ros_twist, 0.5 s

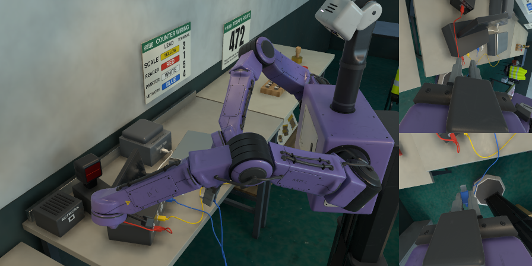R 410 122 240, 18 -9 -98, -43 -90 0, 16. L 646 191 243, 6 -72 -70, -50 -63 60, 20. Base. Camera 387 990 992, 5 -85 -52, -100 -7 1

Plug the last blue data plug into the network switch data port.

right_twist: {linear: {x: 0.000, y: 0.000, z: 0.000}, angular: {x: 0.00, y: 0.00, z: 0.00}}
right_gripper: {position: 0.000}
left_twist: {linear: {x: 0.000, y: 0.000, z: 0.000}, angular: {x: 0.00, y: 0.00, z: 0.00}}
left_gripper: {position: 0.020}
cmd_vel: {linear: {x: 0.280, y: 0.000}, angular: {z: 0.000}}
